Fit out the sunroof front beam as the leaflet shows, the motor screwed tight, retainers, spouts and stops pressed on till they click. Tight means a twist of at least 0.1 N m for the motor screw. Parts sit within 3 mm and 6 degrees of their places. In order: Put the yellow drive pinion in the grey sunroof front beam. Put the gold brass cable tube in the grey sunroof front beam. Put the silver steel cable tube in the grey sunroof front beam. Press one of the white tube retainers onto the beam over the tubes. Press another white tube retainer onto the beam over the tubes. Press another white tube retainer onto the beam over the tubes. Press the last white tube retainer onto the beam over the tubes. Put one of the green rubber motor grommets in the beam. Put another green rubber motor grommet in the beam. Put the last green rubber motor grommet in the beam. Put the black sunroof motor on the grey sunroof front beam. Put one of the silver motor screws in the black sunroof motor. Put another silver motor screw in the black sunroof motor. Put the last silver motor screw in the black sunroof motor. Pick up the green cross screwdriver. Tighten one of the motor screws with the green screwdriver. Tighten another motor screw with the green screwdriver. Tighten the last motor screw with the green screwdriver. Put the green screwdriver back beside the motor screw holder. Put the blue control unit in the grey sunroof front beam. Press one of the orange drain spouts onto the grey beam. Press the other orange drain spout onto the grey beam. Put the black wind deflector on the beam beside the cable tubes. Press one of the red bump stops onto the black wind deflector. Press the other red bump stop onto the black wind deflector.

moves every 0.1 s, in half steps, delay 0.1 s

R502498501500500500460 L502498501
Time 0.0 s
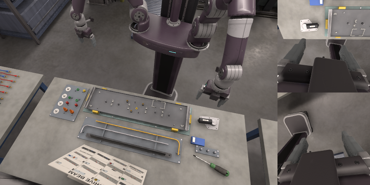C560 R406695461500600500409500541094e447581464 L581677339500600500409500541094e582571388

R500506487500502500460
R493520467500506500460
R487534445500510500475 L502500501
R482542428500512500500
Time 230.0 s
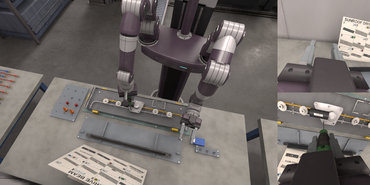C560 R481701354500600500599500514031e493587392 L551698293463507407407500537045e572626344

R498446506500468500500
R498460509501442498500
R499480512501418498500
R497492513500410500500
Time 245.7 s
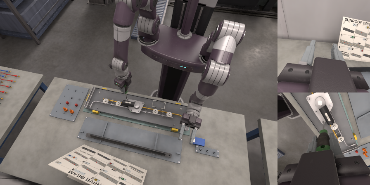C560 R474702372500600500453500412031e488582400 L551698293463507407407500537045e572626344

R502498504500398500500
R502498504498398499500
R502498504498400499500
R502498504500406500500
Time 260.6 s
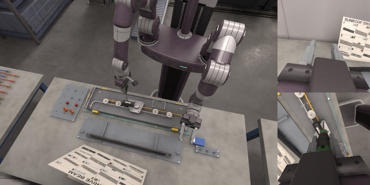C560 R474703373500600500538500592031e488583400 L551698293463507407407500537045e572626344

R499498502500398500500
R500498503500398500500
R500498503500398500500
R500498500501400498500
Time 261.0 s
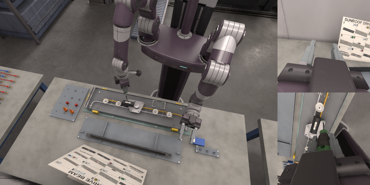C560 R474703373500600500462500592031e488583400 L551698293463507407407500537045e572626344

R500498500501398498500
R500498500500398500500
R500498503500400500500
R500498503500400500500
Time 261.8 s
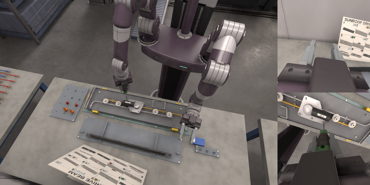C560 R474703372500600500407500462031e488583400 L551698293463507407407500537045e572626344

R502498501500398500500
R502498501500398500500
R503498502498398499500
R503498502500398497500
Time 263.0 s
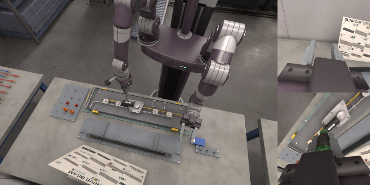C560 R474703372500600500563500422031e488583399 L551698293463507407407500537045e572626344

R500502500500602500500
R499502502500606500500
R499502502500606500500
R499502502500604500500
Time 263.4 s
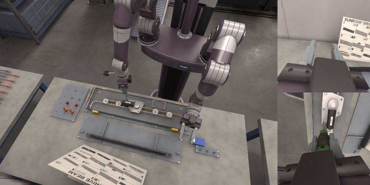C560 R474703372500600500492500400031e488583399 L552698293463507407407500537045e572626344

R500502503500604500500
R500502503499606502500
R500502503500606500500
R499502502500606500500
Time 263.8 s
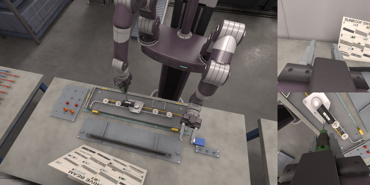C560 R474703373500600500423500436031e488583399 L552698293463507407407500537045e572626344

R500502503500606500500
R500502503500608500500
R500502503500606500500
R502502504500604500500
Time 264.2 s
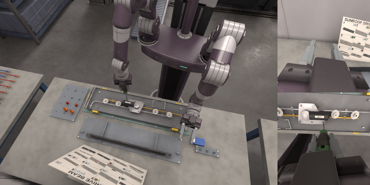C560 R474703373500600500401500511031e488583399 L552698293463507407407500537045e572626344

R502502504500606500500
R500502503500606500500
R500502503500604500500
R502502504500606500500
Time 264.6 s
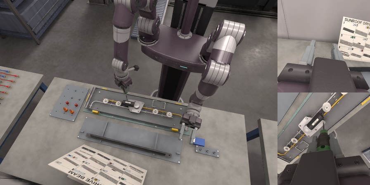C560 R474703373500600500438500579031e488583399 L552698293463507407407500537045e572626344

R503502502500606500500
R502502501500606500500
R502502501500604500500
R502502501500606500500
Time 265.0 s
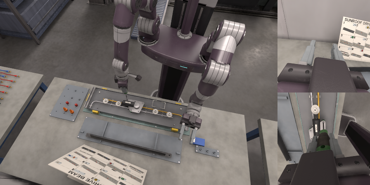C560 R474703373500600500514500599031e488583399 L552698293463507407407500537045e572626344

R502502501500606500500
R500502503500596500500
R500498503
R502494504500498500500
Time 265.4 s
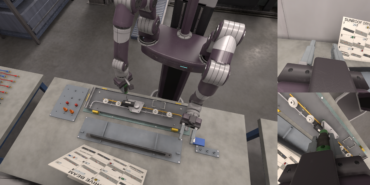C560 R474703373500600500575500566031e488583399 L551698293463507407407500537045e572626344

R500494503500450500500
R500496503500414500500
R500496503500400500500
R500498503498398499500
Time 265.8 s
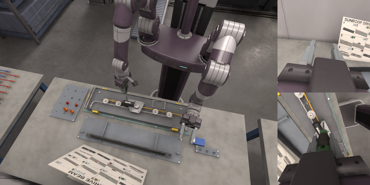C560 R474703373500600500538500592031e488583400 L551698293463507407407500537045e572626344

R499498502498400499500
R499498502500398500500
R500498503500398500500
R502498501501398498500
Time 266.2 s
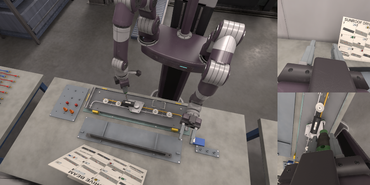C560 R474703373500600500462500592031e488582400 L551698293463507407407500537045e572626344

R500498500500400500500
R500498500500398500500
R500498503500398500500
R500498503500398500500
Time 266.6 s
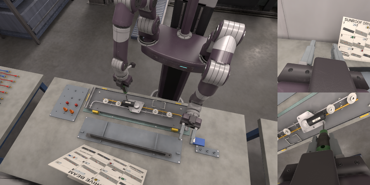C560 R474703373500600500408500538031e488583400 L551698293463507407407500537045e572626344

R502498501500398500500
R502498501500398500500
R502498501500400500500
R502498501500398500500
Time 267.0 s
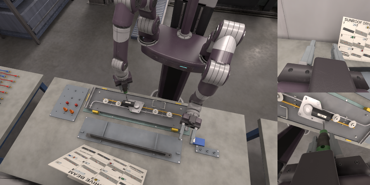C560 R474703373500600500408500462031e488583400 L551698293463507407407500537045e572626344

R502498501500398500500
R502498501500398500500
R502498501500400500500
R503498502498400499500
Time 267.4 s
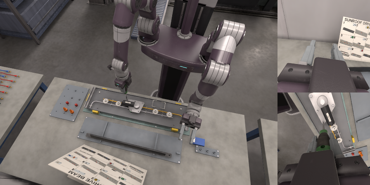C560 R474703372500600501462500408031e488583399 L551698293463507407407500537045e572626344

R503498502498398499500
R500498503500398500500
R500498503500400500500e504504505 Le498500499
R502498501500406500500
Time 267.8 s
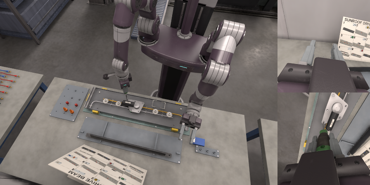C560 R474703372500600500538500408031e488583399 L551698293463507407407500537045e572626344

R503498502500442500500
hold
hold
R500498503500500500500
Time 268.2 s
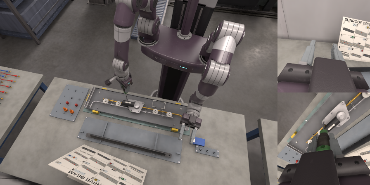C560 R474703372500600500568500427031e489583400 L551698293463507407407500537045e572626344

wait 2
R502502504498498499500
R503506502498506499500
R503504502500544500500
R502502501501584498500
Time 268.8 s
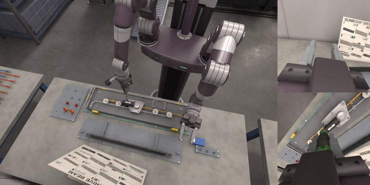C560 R474703373500600500567500426031e488583400 L551698293463507407407500537045e572626344

R502502501500602497500
R502502501498606499500
R500502500500606500500
R500502500500606500500
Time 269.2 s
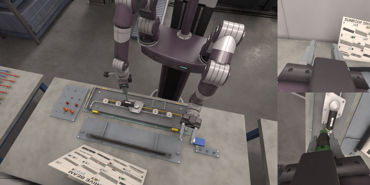C560 R474703373500600500501500400031e488583400 L551698293463507407407500537045e572626344

R500502500500606500500
R499502502498604499500
R499502502498606499500
R499502502500606500500
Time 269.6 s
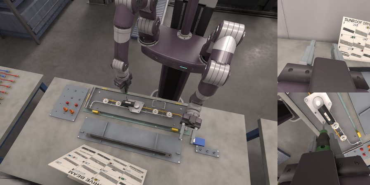C560 R474703372500600500429500430031e488584400 L552698293463507407407500537045e572626344

R499502502500606500500
R500502503499606502500
R499502504499606502500
R499502504500606500500
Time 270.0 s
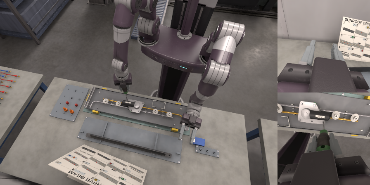C560 R474703373500600500400500503031e488584400 L552698293463507407407500537045e572626344

R499502504500604500500
R500502503502606501500
R500502503502608501500
R502502504500606500500
